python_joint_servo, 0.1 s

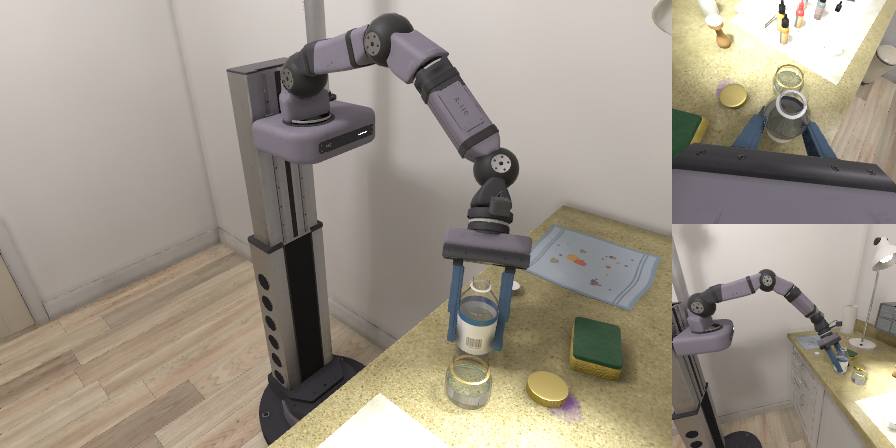R joints 5 65 68 -57 40 101, 666 -202 40, 29 -56 -78, -89 -45 0, 57. Torso joints 930. Camera 913 -699 553, -65 58 -49, 69 72 -5
arm.servo_j([0.091, 1.127, 1.185, -0.998, 0.690, 1.770])
arm.gripper.move(0.057)
torso.move(0.930)

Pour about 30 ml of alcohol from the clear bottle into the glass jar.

arm.servo_j([0.090, 1.125, 1.185, -0.996, 0.692, 1.768])
arm.gripper.move(0.047)
